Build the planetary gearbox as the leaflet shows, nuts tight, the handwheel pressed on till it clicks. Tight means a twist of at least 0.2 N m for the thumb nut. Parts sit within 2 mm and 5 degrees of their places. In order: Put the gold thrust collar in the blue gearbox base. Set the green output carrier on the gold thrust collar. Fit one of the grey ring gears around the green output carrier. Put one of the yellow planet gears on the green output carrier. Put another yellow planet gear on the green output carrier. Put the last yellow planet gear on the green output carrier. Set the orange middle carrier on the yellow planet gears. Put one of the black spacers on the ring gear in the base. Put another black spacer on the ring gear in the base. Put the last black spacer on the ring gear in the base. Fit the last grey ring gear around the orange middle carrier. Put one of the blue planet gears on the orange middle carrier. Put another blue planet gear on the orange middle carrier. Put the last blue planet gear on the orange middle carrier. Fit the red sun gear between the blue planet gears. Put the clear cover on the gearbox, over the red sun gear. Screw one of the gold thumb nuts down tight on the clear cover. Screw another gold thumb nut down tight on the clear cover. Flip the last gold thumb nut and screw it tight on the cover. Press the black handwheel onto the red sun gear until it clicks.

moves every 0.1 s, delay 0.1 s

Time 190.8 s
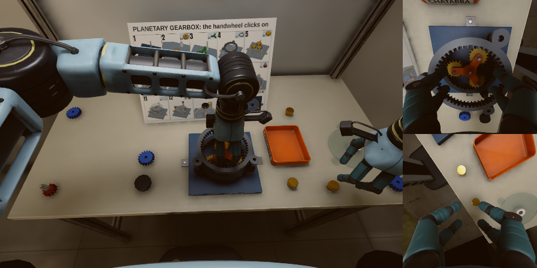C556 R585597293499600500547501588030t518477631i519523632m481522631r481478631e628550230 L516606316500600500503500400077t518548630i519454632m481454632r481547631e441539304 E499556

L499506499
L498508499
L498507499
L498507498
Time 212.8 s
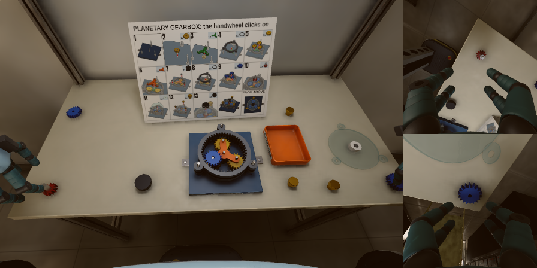C556 R640618295513592464594501535055t518464631i519536632m481536631r481464631e629547241 L407595290500600500448500585056t518536631i519464631m481464631r481536631e375557222 E499556

R500517499
R500510499
hold
hold
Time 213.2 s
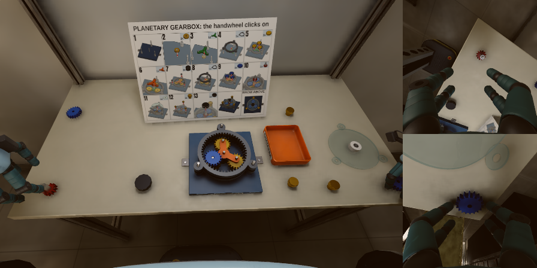C556 R640624295513593464594500535055t518464631i519536632m481536631r481464631e628548243 L407595290500600500448500585056t518536631i519464631m481464631r481536631e375557222 E499556

hold
Rt500506500i500494500m500494500r500506500
Rt500512500i500488500m500488500r500512500
Rt500512500m500488500r500512500
Rt500512500i500488500m500488500r500512500
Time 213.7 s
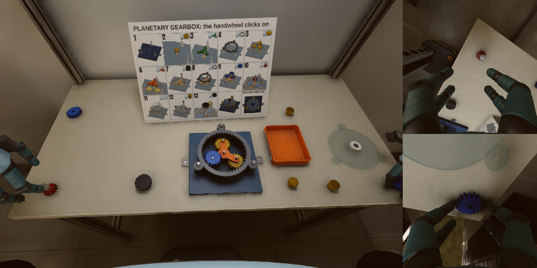C556 R640624295513593465594500535048t518469631i519533632m481532631r481468631e628548243 L407595290500600500448500585056t518536631i519464631m481464631r481536631e375557222 E499556

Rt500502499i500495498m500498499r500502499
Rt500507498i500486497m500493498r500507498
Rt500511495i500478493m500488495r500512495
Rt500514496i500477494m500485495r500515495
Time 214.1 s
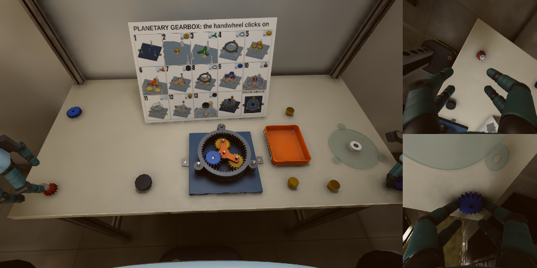C556 R640624295513593465594500535043t518472632i519532632m481523630r481477630e629548243 L407595290500600500448500585056t518536631i519464631m481464631r481536631e375557222 E499556

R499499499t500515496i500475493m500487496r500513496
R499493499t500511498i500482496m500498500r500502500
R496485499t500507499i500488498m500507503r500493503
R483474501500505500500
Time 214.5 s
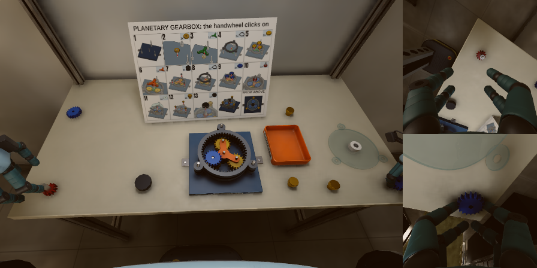C556 R640624295513593465594500535041t518473631i519531631m481509626r481491626e628548242 L407595290500600500448500585056t518536631i519464631m481464631r481536631e375557222 E499556

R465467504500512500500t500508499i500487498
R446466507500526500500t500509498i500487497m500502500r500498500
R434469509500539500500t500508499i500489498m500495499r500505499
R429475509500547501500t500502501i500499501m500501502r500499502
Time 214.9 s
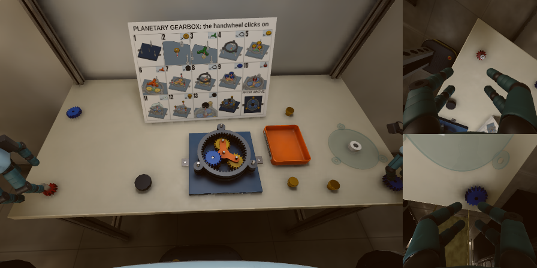C556 R631615297509593464597500525024t518480630i519520630m481517629r481483629e628547242 L407595290500600500448500585056t518536631i519464631m481464631r481536631e375557222 E499556

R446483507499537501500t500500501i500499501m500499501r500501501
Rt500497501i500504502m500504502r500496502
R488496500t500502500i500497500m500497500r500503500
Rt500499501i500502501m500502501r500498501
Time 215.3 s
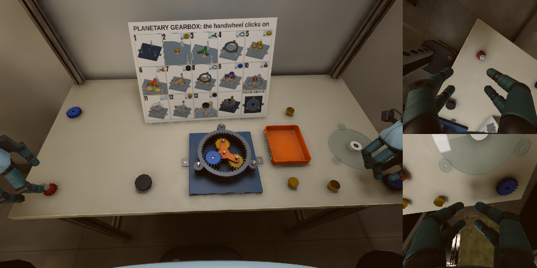C556 R612609299495593463599499484019t518482630i519517630m481516630r481484630e628546245 L407595290500600500448500585056t518536631i519464631m481464631r481536631e376557222 E499556

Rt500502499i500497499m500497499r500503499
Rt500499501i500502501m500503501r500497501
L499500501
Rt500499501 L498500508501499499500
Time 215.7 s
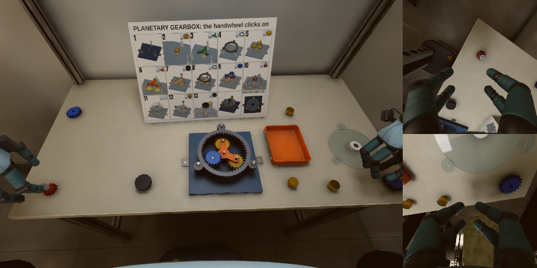C556 R612608299493593463598500482018t518483631i519517630m481516630r481484630e628546245 L407595290500600500447500585056t518536631i519464631m481464631r481536631e375557222 E499556

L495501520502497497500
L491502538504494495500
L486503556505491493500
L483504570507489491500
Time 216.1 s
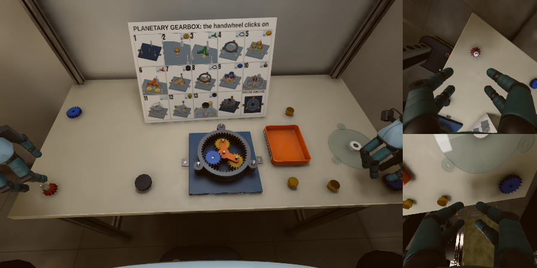C556 R612608299493593463598500482020t518482631i519518631m481518631r481482631e628546245 L406596298503600502444501583056t518536631i519464631m481464631r481536631e374554226 E499556

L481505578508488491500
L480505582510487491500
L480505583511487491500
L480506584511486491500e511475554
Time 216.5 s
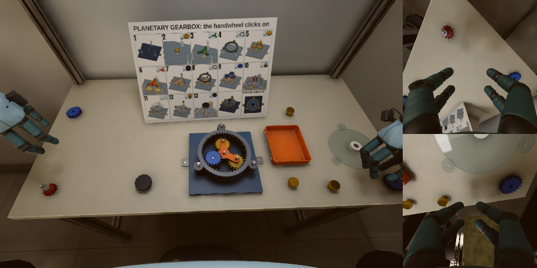C556 R612608299493593463598500482020t518482631i519518631m481518631r481482631e628546245 L400598322513599509434502575056t518536631i519464631m481464631r481536631e373545241 E499556

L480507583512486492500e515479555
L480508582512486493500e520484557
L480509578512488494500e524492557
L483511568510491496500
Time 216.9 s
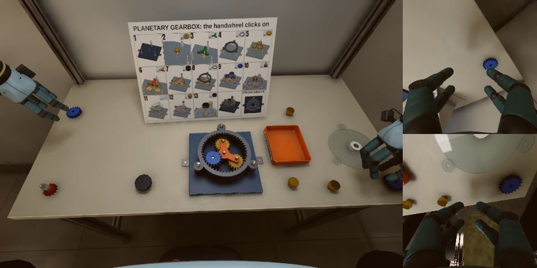C556 R612608299493593463598500482020t518482631i519518631m481518631r481482631e628546244 L395600349521595522424502565056t518536631i519464631m481464631r481536631e378538259 E499556

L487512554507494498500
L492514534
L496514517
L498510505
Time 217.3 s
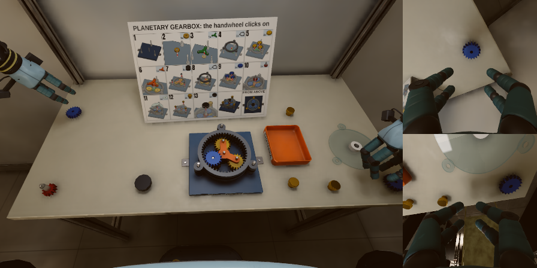C556 R612608299493593463598500482020t518482631i519518631m481518631r481482631e628546244 L391604366523593528420501560056t518536631i519464631m481464631r481536631e386538274 E499556

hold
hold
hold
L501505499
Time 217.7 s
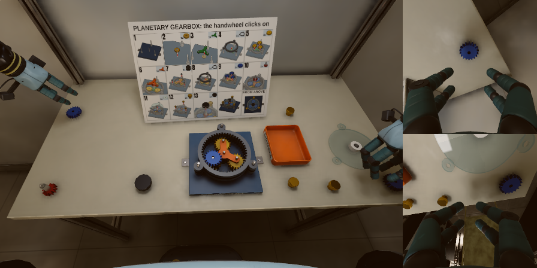C556 R612608299493593463598500482020t518482631i519518631m481518631r481482631e628546244 L390606367522593530420500560056t518536631i519464631m481464631r481536631e387540276 E499556

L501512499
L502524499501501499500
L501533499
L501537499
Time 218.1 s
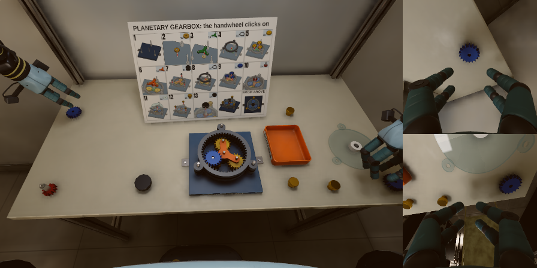C556 R612608299493593463598500482020t518482631i519518631m481518631r481482631e628546244 L391611367523593530420500560056t518536631i519464631m481464631r481536631e387541276 E499556

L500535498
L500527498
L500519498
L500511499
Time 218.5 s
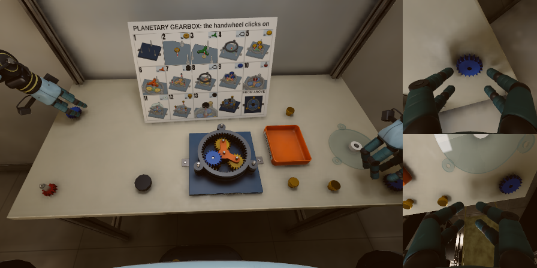C556 R612608299493593463598500482020t518482631i519518631m481518631r481482631e628546244 L391622367523593530420500560056t518536631i519464631m481464631r481536631e388546278 E499556

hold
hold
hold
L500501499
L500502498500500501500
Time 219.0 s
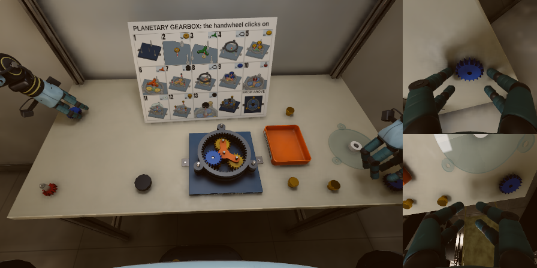C556 R612608299493593463598500482020t518482631i519518631m481518631r481482631e628546244 L391624367523593530420500560056t518536631i519464631m481464631r481536631e389547279 E499556

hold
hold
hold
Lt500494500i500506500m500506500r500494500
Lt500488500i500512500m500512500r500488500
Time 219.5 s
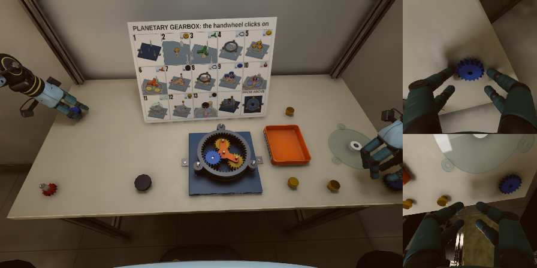C556 R612608299493593463598500482020t518482631i519518631m481518631r481482631e628546244 L391624367523593530420500560055t518536631i519465631m481464631r481536631e389547279 E499556

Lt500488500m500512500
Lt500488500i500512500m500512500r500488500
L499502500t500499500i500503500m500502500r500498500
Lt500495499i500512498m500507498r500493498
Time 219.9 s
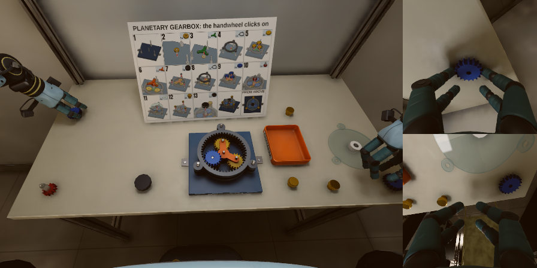C556 R611608299493593463598500482020t518482631i519518631m481518631r481482631e628546245 L391624367523593530420500560043t518528631i519468631m481475631r481525631e389547279 E499556

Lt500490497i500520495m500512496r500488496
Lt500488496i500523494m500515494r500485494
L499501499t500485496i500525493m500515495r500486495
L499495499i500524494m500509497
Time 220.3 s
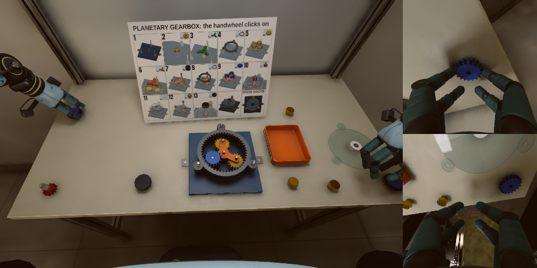C556 R612608299493593463598500482020t518482631i519518631m481518631r481482631e628546245 L391624367523593530420500560041t518527631i519469631m481487627r481512627e389547279 E499556

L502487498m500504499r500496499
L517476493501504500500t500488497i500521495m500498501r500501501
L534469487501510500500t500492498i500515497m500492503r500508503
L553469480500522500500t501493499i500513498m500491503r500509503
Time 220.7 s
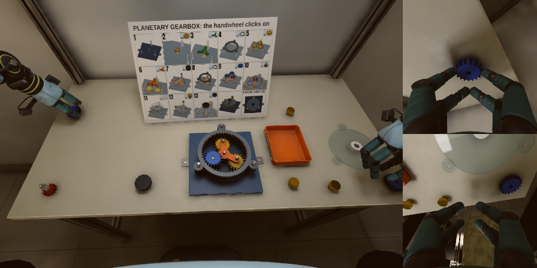C556 R612608299493593463598500482020t518482631i519518631m481518631r481482631e629546244 L392621366523593530421500561041t518526630i519469631m481493626r481507626e388545277 E499556

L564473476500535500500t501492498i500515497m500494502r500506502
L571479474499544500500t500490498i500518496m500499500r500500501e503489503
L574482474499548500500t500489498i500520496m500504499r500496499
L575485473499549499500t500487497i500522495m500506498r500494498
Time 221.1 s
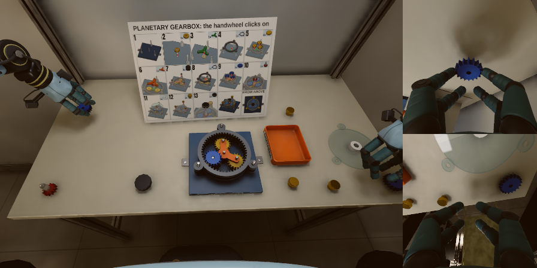C556 R612608299493593463598500482020t518482631i519518631m481518631r481482631e628546244 L411612360530593522443499582042t519527631i519469631m481485628r481514628e385541274 E499556

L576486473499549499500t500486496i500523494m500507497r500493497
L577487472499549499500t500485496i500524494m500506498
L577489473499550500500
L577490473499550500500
